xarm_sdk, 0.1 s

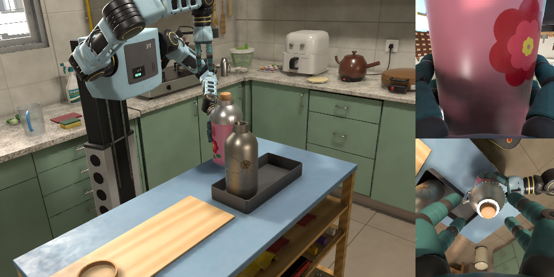R 386 -12 382, 0 0 -100, -47 88 0, 56, tips 18 -36 131, 19 36 131, -19 36 131, -19 -35 131. L 443 32 123, 65 -72 -25, 74 67 0, 112, tips 19 64 131, 19 -65 131, -19 -68 129, -19 66 130. Base. Camera 968 -1138 627, -43 82 -38, 90 44 -5
right.set_servo_cartesian([386.3, -11.5, 382.4, 179.9, 0.0, -151.8])
right.set_gripper_position(425)
right.move_thumb(18.1, -36.3, 131.1)
right.move_index(18.6, 35.7, 130.8)
right.move_middle(-18.6, 35.8, 131.4)
right.move_ring(-18.6, -35.4, 130.8)
left.set_servo_cartesian([442.7, 31.6, 122.8, -179.9, 75.3, 132.2])
left.set_gripper_position(850)
left.move_thumb(18.6, 63.6, 130.8)
left.move_index(18.6, -64.5, 130.6)
left.move_middle(-18.6, -67.8, 129.4)
left.move_ring(-18.6, 65.8, 129.7)
base.move(0.0, 0.0, 0.0)

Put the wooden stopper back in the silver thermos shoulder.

right.set_servo_cartesian([386.6, -11.6, 382.3, 179.9, -0.1, -151.8])
right.set_gripper_position(427)
right.move_thumb(18.3, -37.0, 131.0)
right.move_index(18.6, 35.8, 130.8)
right.move_middle(-18.6, 35.7, 131.5)
right.move_ring(-18.6, -36.1, 131.5)
left.set_servo_cartesian([440.8, 32.7, 123.3, -179.6, 75.3, 131.5])
left.move_thumb(18.6, 79.6, 122.8)
left.move_index(18.6, -80.5, 122.6)
left.move_middle(-18.6, -81.8, 121.4)
left.move_ring(-18.6, 80.8, 122.7)
